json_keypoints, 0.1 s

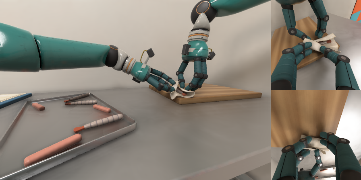R 484 -318 896, 2 14 -99, -100 0 -2, 22, tips 0 -20 145, 12 19 147, -12 19 146. L 502 -262 894, -34 -83 -45, -84 48 -25, 21, tips 0 20 145, 12 -18 146, -12 -18 146. Base. Head -18 12. Camera 184 -29 960, 93 -30 -21, -31 -95 0
{"right": {"points": [481.2, -334.4, 1014.5, 504.5, -317.7, 896.1, 462.9, -317.6, 895.3], "thumb": [0.0, -19.9, 145.4], "index": [11.5, 18.8, 146.7], "middle": [-11.5, 19.0, 146.3]}, "left": {"points": [543.2, -162.3, 947.2, 485.3, -251.9, 888.7, 519.5, -271.5, 898.9], "thumb": [0.0, 19.6, 145.5], "index": [11.5, -18.2, 146.2], "middle": [-11.5, -18.3, 146.2]}, "base": [0.0, 0.0, 0.000], "head": [-0.313, 0.209]}

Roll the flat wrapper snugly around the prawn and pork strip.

{"right": {"points": [481.7, -331.5, 1014.5, 505.7, -315.4, 896.1, 463.6, -314.2, 895.3], "thumb": [0.0, -20.2, 145.5], "index": [11.5, 19.4, 146.4], "middle": [-11.5, 19.3, 146.4]}, "left": {"points": [543.2, -162.4, 947.2, 485.1, -251.9, 888.6, 519.7, -271.6, 898.9], "thumb": [0.0, 20.2, 145.5], "index": [11.5, -18.7, 145.8], "middle": [-11.5, -19.0, 145.7]}, "base": [0.1, -0.1, 0.000]}
